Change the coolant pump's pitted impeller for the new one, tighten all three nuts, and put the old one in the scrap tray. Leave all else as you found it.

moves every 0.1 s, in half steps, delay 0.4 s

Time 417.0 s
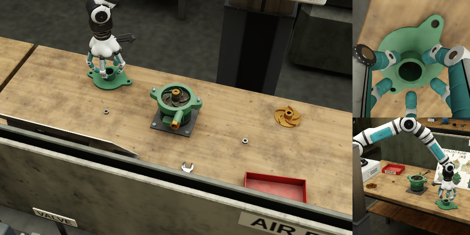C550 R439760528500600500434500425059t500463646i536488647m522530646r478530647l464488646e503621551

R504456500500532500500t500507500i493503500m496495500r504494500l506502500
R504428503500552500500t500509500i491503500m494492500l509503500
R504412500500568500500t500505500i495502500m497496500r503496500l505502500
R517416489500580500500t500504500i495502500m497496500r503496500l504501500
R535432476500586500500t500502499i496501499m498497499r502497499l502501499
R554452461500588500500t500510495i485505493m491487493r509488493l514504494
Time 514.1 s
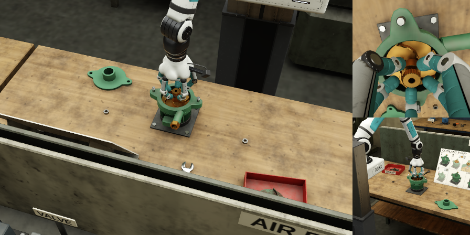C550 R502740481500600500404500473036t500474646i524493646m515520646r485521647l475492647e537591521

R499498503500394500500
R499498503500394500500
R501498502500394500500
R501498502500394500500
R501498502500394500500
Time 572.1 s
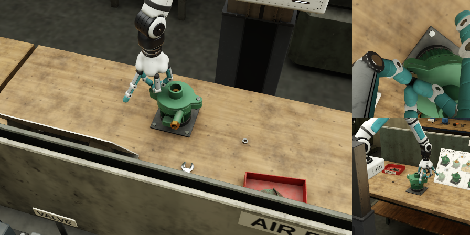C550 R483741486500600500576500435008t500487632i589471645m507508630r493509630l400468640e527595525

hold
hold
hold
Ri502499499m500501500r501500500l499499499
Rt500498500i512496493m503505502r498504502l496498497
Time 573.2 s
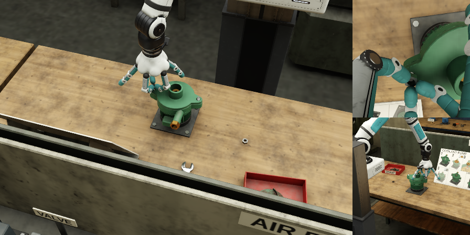C550 R484741486500600500521500402017t500483632i603467637m509513631r491513630l397466638e527595525

hold
Rl494498494
Rl496499496
hold
R501494502l496499496
R503490501l496499496
R503484501l494498494
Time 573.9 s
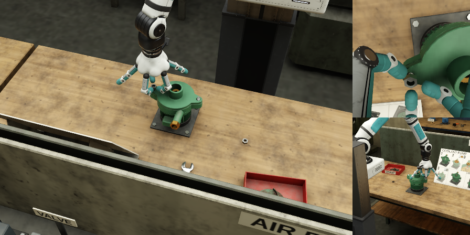C550 R484742486500600500521500402029t500478633i613463629m513518633r487518633l391464633e527595525

R504478503l496499496
R502470504500502500500
R503462501500506500500l496499496
R521462492500512500500l496499496
R553468480500518500500
R579480471500520500500
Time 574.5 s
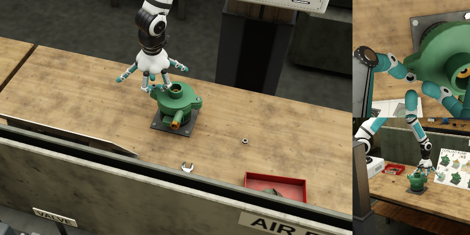C550 R484738486500600500521500402029t500478633i613463629m513518633r487518633l391465633e529593526

R596492467500520500500
R599498466499522498500
R599496466499522498500
R601494465499520498500
R600496463499520498500
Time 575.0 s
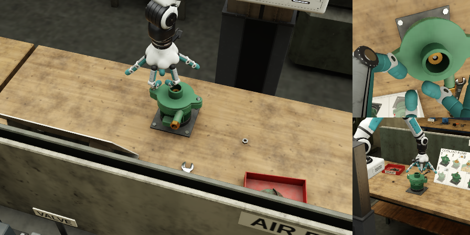C550 R494730482500600500509500400029t500478633i613463629m513518633r487518633l391465633e537587527

R598500464499520498500
R598500464500522500500
R599502466500522500500
R599502466499522498500
R596512467499522498500
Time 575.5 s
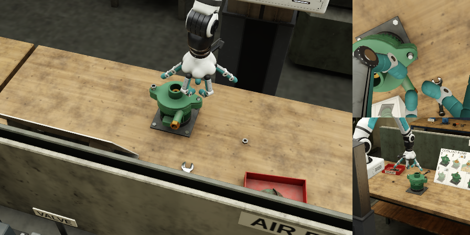C550 R521730472500600500489500401029t500478633i613463629m513518633r487518633l391465633e550584522

R592528469499524498500
R575552476499526498500
R549576482499526498500
R524592490497524499500
R507598496497522499500
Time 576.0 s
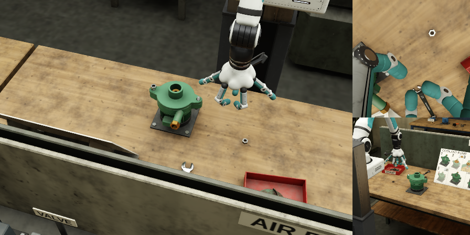C550 R548731461499600501468500405029t500478633i613463629m513518633r487518633l391465633e563584516

R499586503499518498500
R496562502499512498500
R498534501497508499500
R499512503
hold
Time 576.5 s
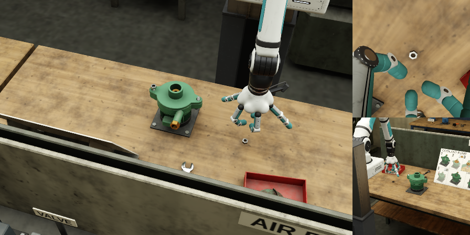C550 R560752456499600501447500415029t500478633i613463629m513518633r487518633l391465633e567598501

hold
hold
R498500501
R498500501500502500500
R497502499500512500500
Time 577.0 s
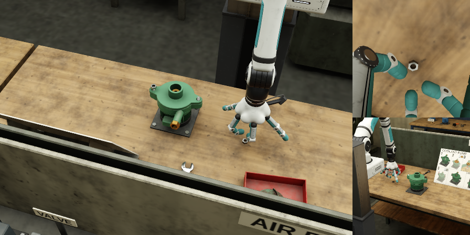C550 R560761456500600500441500419029t500478633i613463629m513518633r487518633l391465633e566605496

R496508497500522500500
R496528496500526500500
R496548496500526500500
R497550499500516500500
R498538501
R499518503
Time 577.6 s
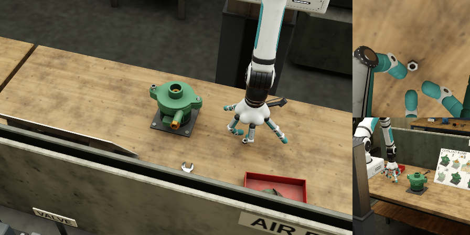C550 R560763456500600500435500424029t500478633i613463629m513518633r487518633l391465633e565606495

R498504501
hold
hold
hold
hold
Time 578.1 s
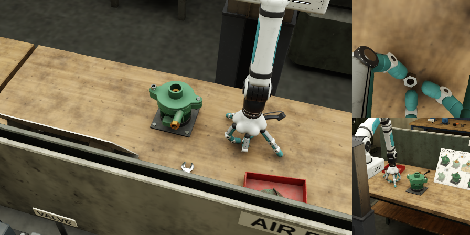C550 R559773455500600500426500433029t500478633i613463629m513518633r487518633l391465633e564615490

R496498504
hold
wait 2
Rt500503500m498497500r502497500l496498496
R499500503t500505500m497496500r503496500
Rt500505500m497496500r503496500
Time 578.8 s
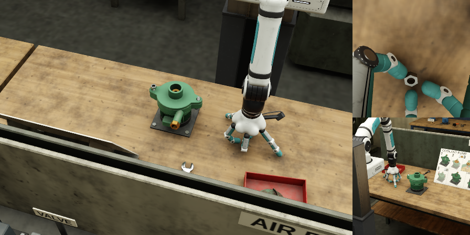C550 R559773455500600500426500433029t500478633i613463629m513518633r487518633l391465633e564615490

Rt500505500m497496500r503496500
Rt500505500m497496500r503496500
Rt500505500m497496500r503496500
Rt500499500m500500499r503496500
Rt500502498i499500501m499498498r501499498
Rt500504497i495502505m497497497r502498497l501500500
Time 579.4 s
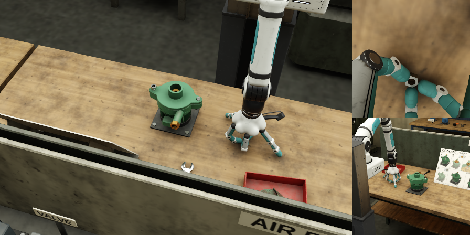C550 R559773455500600500426500433017t500484633i613463629m510513633r491513633l390464632e564615490

Rt500504497i494502505m498498498r501499497l503501503
Ri494502505l504501503
Ri494502505m498497498l503501502
Ri494502505r501498499l503501502
Ri494502504l505502504
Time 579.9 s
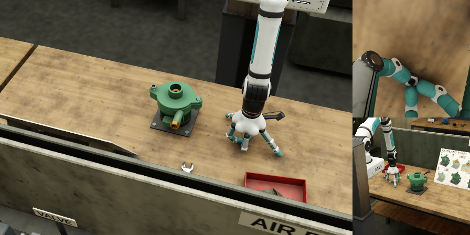C550 R559773455500600500426500433014t500485633i610464632m509512632r492511632l392465633e564615490

R499502503i498501502l505502504
Ri498501501
R497500504i497501502l501500501
Ri498501501m499496498
R499496503i497501502l499500499
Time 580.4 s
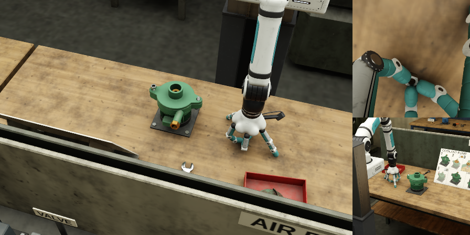C550 R559773455500600500426500433014t500486632i602467638m509513632r491512632l397467638e564615490

R499490503
R499484503i496501503
R498480501t500504498i496501503m498497498r502498498l498499499
R498480501i496501502l498499499
R499482503
R499482503l501500500
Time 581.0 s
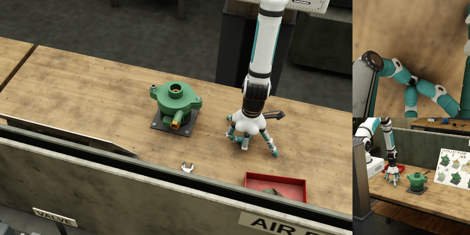C550 R559772455500600500426500433013t500486632i600467639m509512632r491511632l400467640e564614490

R498482501i496501502
R498488501
R499494503i495502502
hold
hold
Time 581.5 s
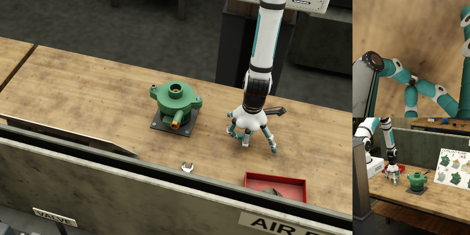C550 R559768455500600500426500433013t500486633i595469642m509512633r492511632l401468640e565610492

R498478501
R496452502500498500500
R496424502500494500500
R495406503500494500500
R489396505500494500500
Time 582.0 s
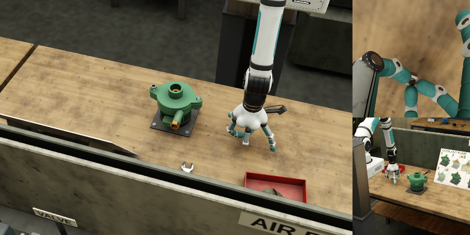C550 R559766455500600500426500433013t500486633i589471645m509512633r492511632l405469643e565609493

R479396513500492500500
R454410525500492500500
R431430537502492499500
R413458544502492499500
R404480549500492500500
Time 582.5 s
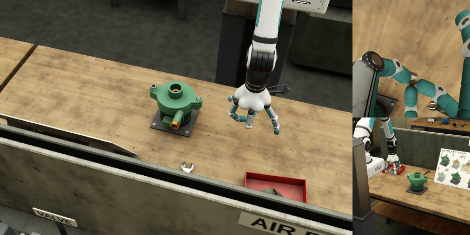C550 R557743456500600500430500429013t500486633i589471645m509512633r492511632l405469643e566594504

R401496552500492500500
R403504551501492502500
R413518546501492502500
R429532538501494502500
R461540520501496502500
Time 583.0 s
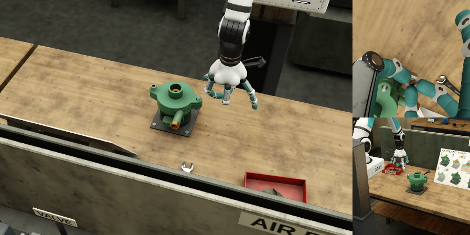C550 R536730466500600499435500424013t500486633i589471645m509512633r492511632l405469643e558583519

R488536506
R501520502
hold
hold
hold
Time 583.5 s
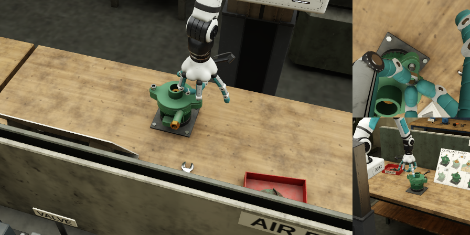C550 R519737475500600500440500420013t500486633i589471645m509512633r491511632l405469643e547586520

R502504499
R503508501t500504497m497497497r503499499l496499497
R504508503
R502506504
R501506502
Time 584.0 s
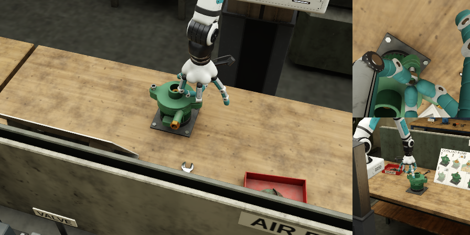C550 R519739475500600500440500420013t500486633i589471645m509512633r491511632l405469643e546588519

R501504502
hold
R499504503500506500500
R499504503500542500500r502497498
R499504503500582500500
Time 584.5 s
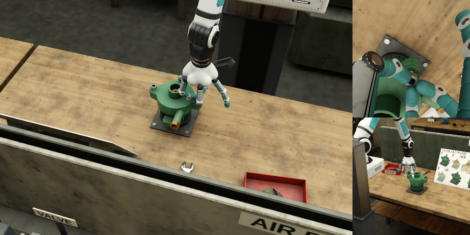C550 R520741475500600500440500420013t500486632i589471645m509512632r492512633l406469643e545589517

R501504502500600500500
R501504502499604498500
R501504502499604498500
R501502502500604500500
R501502502500602500500
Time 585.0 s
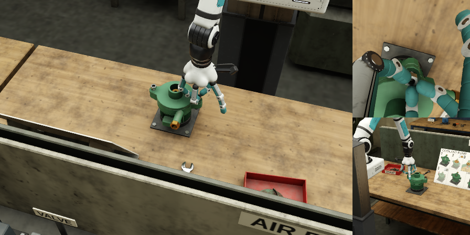C550 R520741475499600500413500450013t500486632i589471645m509512632r492512633l406469643e545589517

R501502502500602500500
R499502503500604500500m499496499r502496498
R499502503500604500500
R501502502500604500500
R501502502500596500500
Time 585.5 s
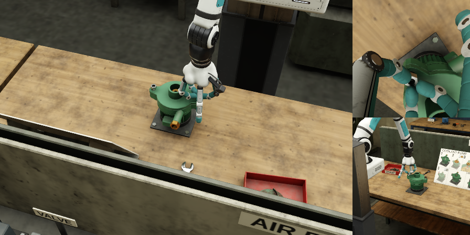C550 R520741475500600500409500542013t500486632i589471645m508512632r492513633l406469643e545589517

R501502502500560500500
R501502502500524500500
hold
hold
Rt500502498m499497498r501497498l496499497
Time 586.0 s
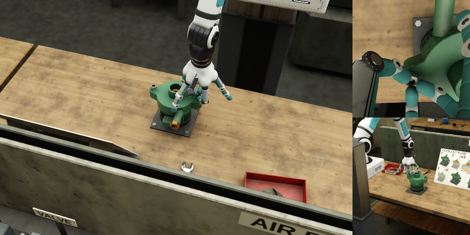C550 R520741475500600500476500597013t500486632i589471645m509512633r492512633l406469643e545589517

Rt500501499m500499499r500499499l499500499
Rt500499500m500501500r500501500l499500500
hold
Rt500498500m501501500r499501500
R499500503m501501500r499501500
Rt500496500i504499498m502503500r497503500l496499498
Rt500494501i510497495m504505501r496505501l492497494
Ri513496493l489496492
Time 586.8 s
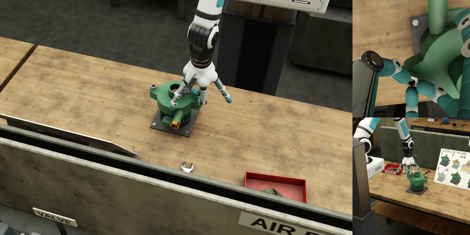C550 R520741475500600500481500598014t500485632i589471645m509513632r492513632l406470644e545589517

Ri513496492r498502500l492497494
Ri512496491l488496490
Ri510497492l493498494
Rl494498495
Ri504499497l496499496
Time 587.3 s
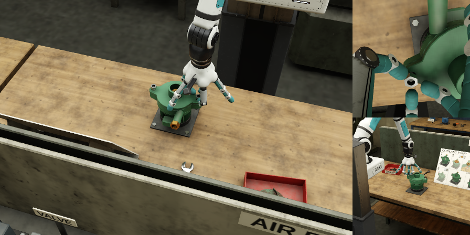C550 R520742475500600500481500598027t500479633i600468639m513517633r488518633l398467639e545590517

R500496500i502499498
R500492500
R500486500
R501478502i502499498l498499498
R501472502
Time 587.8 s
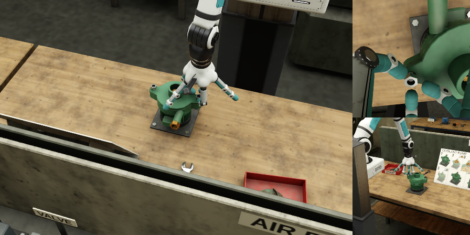C550 R520742475500600500481500598028t500478633i613464629m513518633r488518632l389464631e545590517

R500466504
R500464504i501500499l496499496
R501464502
R500466500
R500474500l498499498
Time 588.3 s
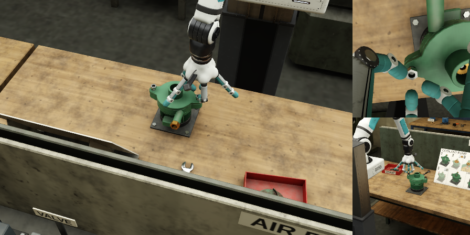C550 R520736475500600500481500598028t500478633i613463629m513518633r488518632l391464633e547587519

R499486503
R498492501
Rl496499496
hold
hold
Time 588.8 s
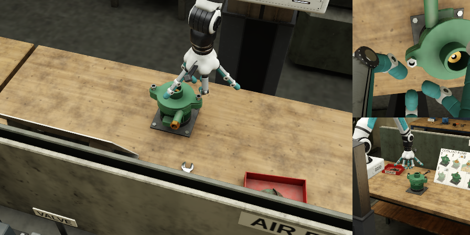C550 R520728475500600500481500598028t500478633i612464630m513518633r488518632l391465633e550582524

Rt500497503i501500500m501502502r498502503l498499498
Rt500483512i494502505m510514511r490514512l504501503
Rt500460516i484505511m524533516r475534517l514504509
Rt500447511i478507514m531543512r469543512l520507512
Rt500454502i481506511m529540502r470540501l516506508
Rt500471497l508503503
hold
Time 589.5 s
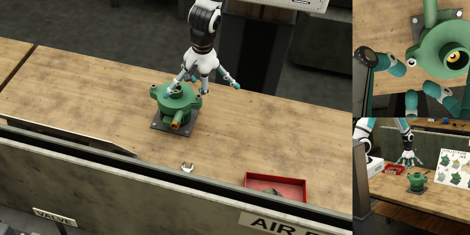C550 R520728475500600500481500598038t500473638i610465632m516522637r485522637l392465634e550582525

hold
hold
R499500503500482500500t500506499i496501500m498498499r502497500l503501499
R499502503500462500500t500510500i492502500m496495500r505494500l507502500
R499502503500442500500t500511500i491503500m495493500r506492500l509503500
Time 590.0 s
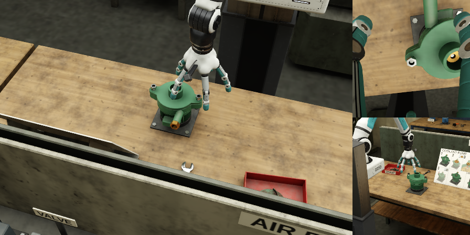C550 R520728475500600500481500598158t500411647i587472646m552571647r448571647l415473647e550582525

R500502504500426500500t500509500i491503500m495492500r506492500l509503500
R500504504500414500500t500507500i490503500m494492500r506492500l509503500
R499504503499410498500t500505500i490503500m494492500r506492500l510503500
R501504502499408498500t500505500i490503500m494492500r506491500l510503500
R501502502498408501500t500505500i490504500m494492500r506491500l510503500
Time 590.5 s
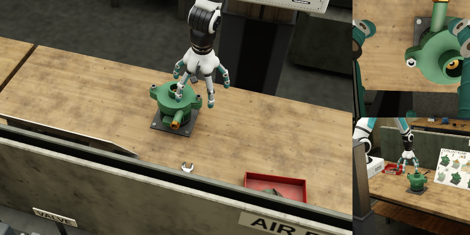C550 R520728475500600501457499590147t500420647i578474647m548567647r452566647l422475647e550582525

R501502502498408501500t500506500i489504500m494492500r507491500l510503500
R499502503500408500500t500507500i489504500m494491500r507491500l510503500
R497504504500406500500t500508500i489503500m494491500r507491500l510503500
R499504503500406500500t500508500i490503500m494491500r507491500l511503500
R499504503500408500500t500508500i489503500m493491500r507491500l511504500
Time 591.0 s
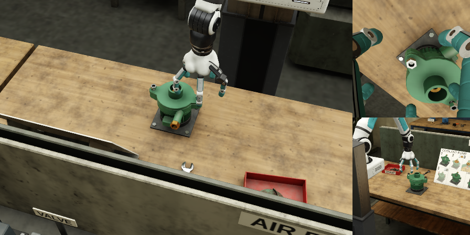C550 R520730475500600500404500528119t500430647i563479647m539554647r461553647l437480647e550583524

R499504503500408500500t500508500i489504500m493491500r507491500l511504500
R499504503500408500500t500509500i489504500m493491500r507490500l511504500
R501502502500408500500t500510500i489504500m493491500r507490500l511504500
R501502502500408500500t500511500i489503500m493491500r507490500l511503500
R501504502500408500500t500511499i489503499m493490499r507491499l511503499
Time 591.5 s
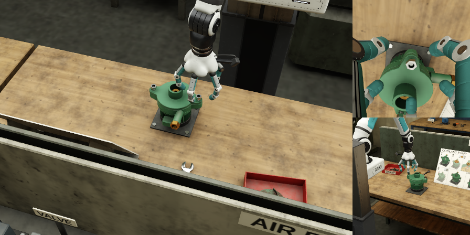C550 R520731475500600500417500444089t500442647i547485647m530541647r472539647l452484647e549583523

R500504500500408500500t500511499i489504499m493490499r507491499l511503499
R498502501500406500500t500511500i495502500m493491500r503495500l506502500
R499502503500406500500t500511500i496502500m497496500r502496500l505502500
R499504503500408500500t500511500i496501500m497496500r502497500l505502500
R501504502500408500500t500503499i499500499m499498499r501499499l502501499
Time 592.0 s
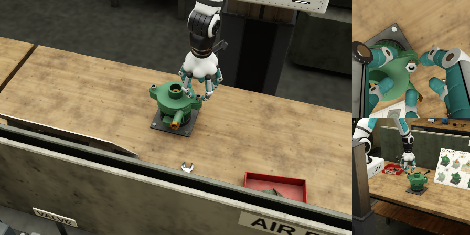C550 R520732475500600500489500401055t500458647i531490647m520527647r482525647l469490647e549584523

R501504502500408500500t500503498i493502497m496493497r504494497l507502497
R501504502498408501500t500501500i499500500m500499500r500499500l501500500
R501504502498406501500t500503501i499500501l500500501
R499504503500406500500m501502501
R499504503500408500500t500499500m499500500r501500500l501500500
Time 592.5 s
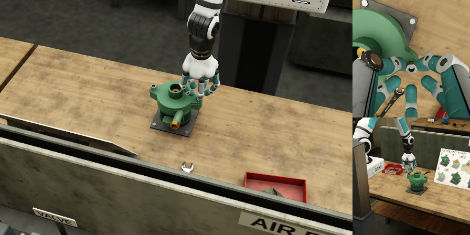C550 R520734475500600500570500428032t500474646i523493646m513519647r487518646l478493647e548585522

R499504503500408500500t500503499i494502498m496496498r504496498l506502498
R501504502500408500500t500501500i500501500m500501500r500501500l500501500
R501506502500414500500i498501499m499499499r501499499l502501499
R499508503500426500500t500501501i502499501m502502501r498502501l497499501
R500514504500448500500i502499501
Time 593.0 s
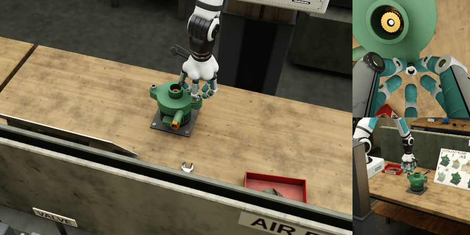C550 R520735475500600500600500507029t500476646i521493646m513517646r487517646l479493647e547586521

R500518504500472500500
R500512504498488501500
R499502503
hold
hold
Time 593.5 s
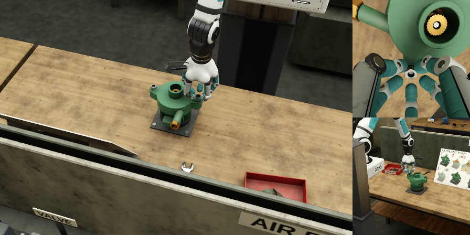C550 R520738475500600501570500571027t500478647i520494646m512517646r488517646l480494646e547587519

R500500500500502500500t500502500i498501500m499499500r500500501l502500500
R500502500500504500500t500506500i495502500m497496500r502497501l505501500
R500500500500504500500r503496500
R499500503500506500500t500506500i495502500m497496500r504495500l505502500
R499498503500508500500t500506500i495502500m497496500r504495500l505502500
